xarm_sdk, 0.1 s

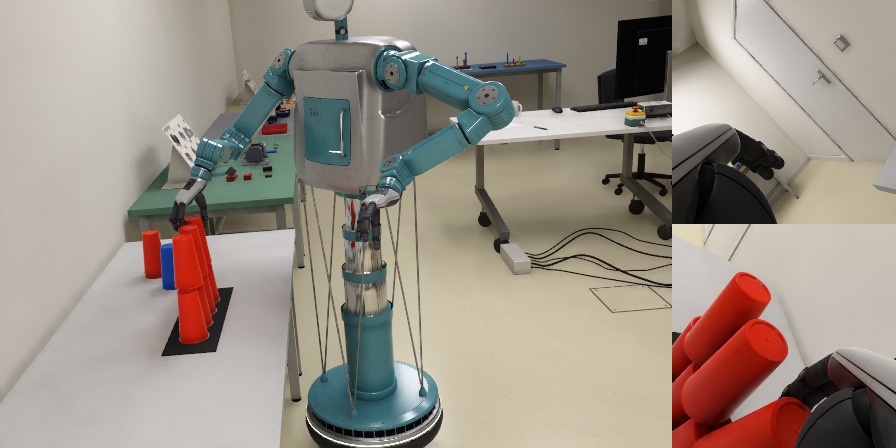R 512 -156 248, 0 0 -100, 100 6 0, 52, tips 15 11 125, 21 78 126, 4 78 126. L 401 435 293, 45 21 -87, -78 -37 -50, 96, tips 15 12 123, 21 -106 124, 4 -106 125. Base. Camera 1474 1516 826, -64 -71 -30, -72 69 -7
right.set_servo_cartesian([512.2, -156.1, 248.1, -179.9, 0.3, 93.3])
right.set_gripper_position(458)
right.move_thumb(15.0, 11.1, 124.6)
right.move_index(20.8, 77.9, 125.7)
right.move_middle(3.8, 77.7, 125.5)
left.set_servo_cartesian([400.6, 434.7, 292.8, -149.9, 0.0, -65.0])
left.set_gripper_position(850)
left.move_thumb(15.2, 12.0, 123.1)
left.move_index(21.2, -105.6, 124.2)
left.move_middle(4.1, -106.2, 125.3)
base.move(0.0, 0.0, 0.0)

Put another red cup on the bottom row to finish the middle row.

right.set_servo_cartesian([512.1, -155.9, 248.5, -180.0, 0.2, 93.2])
right.set_gripper_position(497)
right.move_thumb(14.9, 8.4, 124.6)
right.move_index(20.8, 80.6, 125.8)
right.move_middle(3.8, 80.2, 125.6)
base.move(0.0, 0.1, 0.0)
